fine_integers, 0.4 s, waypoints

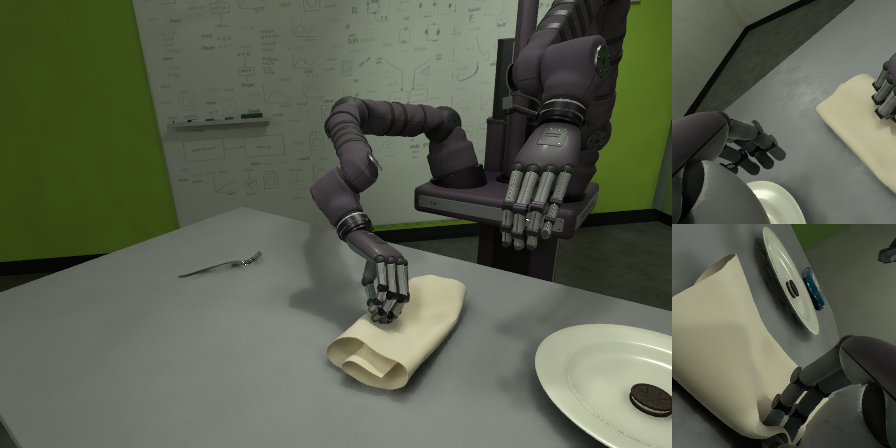R 757 50 21, 40 22 -89, -6 98 21, 0, tips 16 38 138, 22 51 141, 4 50 139, -13 46 136, -27 49 121. L 634 236 190, 0 0 -100, -100 0 0, 114, tips 15 24 137, 21 -109 141, 4 -109 140, -13 -110 136, -28 -111 118. Camera 1270 405 432, -70 -62 -36, -64 76 -5
75725,4958,2113,-291,27123,3041,0,1583,3751,13785,2152,5087,14056,377,5006,13949,-1255,4631,13621,-2723,4872,12097,63440,23618,19025,22196,-22211,-22,11420,1505,2438,13741,2105,-10924,14063,402,-10933,14050,-1255,-11000,13594,-2805,-11109,11814

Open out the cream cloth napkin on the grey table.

75572,5829,8273,-307,27128,2955,0,1677,4885,13428,1954,4023,13662,387,4668,13837,-1255,4459,13621,-2723,4776,12097,63442,23619,19032,22203,-22217,-10,11420,1505,2438,13741,2105,-10924,14063,402,-10933,14050,-1255,-11000,13594,-2805,-11109,11814
